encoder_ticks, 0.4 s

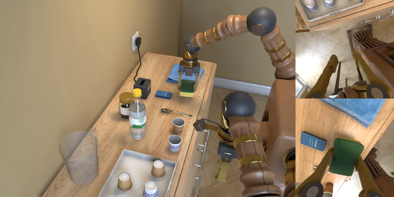R joints 150 -11 -16 103 23 -52 58, 459 -269 64, 0 0 -100, -99 -16 0, 53. L joints 139 66 87 130 132 108 -110, 260 270 194, 0 0 -100, 0 -100 0, 39. Torso joints 210. Camera 297 794 789, 25 -76 -60, -95 -32 0
3758,1918,1869,3217,2306,1462,2709,53,3633,2802,3032,3523,3554,3273,792,39,210

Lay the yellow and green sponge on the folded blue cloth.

3721,1963,1819,3138,2284,1416,2713,52,3633,2801,3032,3523,3553,3273,792,39,210
